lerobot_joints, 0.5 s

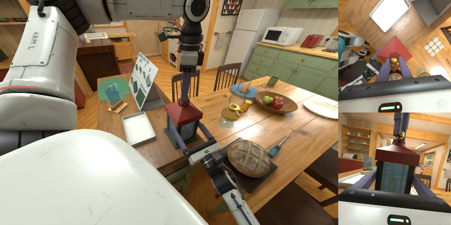R joints 29 4 -66 81 -13 12 -139, 438 259 110, 33 93 17, 94 -33 0, 112. L joints 140 47 -128 98 121 -89 165, 447 287 253, 0 0 -100, 81 59 0, 31. Torso joints 403. Base. Head 45 41. Camera 130 60 500, 53 53 -66, 70 -71 0
{"right_j1.pos": 29.0, "right_j2.pos": 3.8, "right_j3.pos": -65.6, "right_j4.pos": 81.4, "right_j5.pos": -13.0, "right_j6.pos": 12.0, "right_j7.pos": -138.5, "right_grip.pos": 87, "left_j1.pos": 140.0, "left_j2.pos": 47.4, "left_j3.pos": -128.3, "left_j4.pos": 97.5, "left_j5.pos": 121.1, "left_j6.pos": -88.8, "left_j7.pos": 164.7, "left_grip.pos": 24, "t1.pos": 402.9, "forward.pos": 0.0, "left.pos": 0.0, "turn_left.pos": 0.0, "pan.pos": 44.7, "tilt.pos": 41.4}

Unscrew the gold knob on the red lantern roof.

{"right_j1.pos": 29.0, "right_j2.pos": 3.6, "right_j3.pos": -65.6, "right_j4.pos": 81.0, "right_j5.pos": -13.0, "right_j6.pos": 12.1, "right_j7.pos": -138.6, "right_grip.pos": 82, "left_j1.pos": 140.1, "left_j2.pos": 47.3, "left_j3.pos": -127.9, "left_j4.pos": 97.0, "left_j5.pos": 121.4, "left_j6.pos": -89.2, "left_j7.pos": 164.3, "left_grip.pos": 34, "t1.pos": 403.3, "forward.pos": 0.0, "left.pos": 0.1, "turn_left.pos": 0.0, "pan.pos": 44.6, "tilt.pos": 41.3}
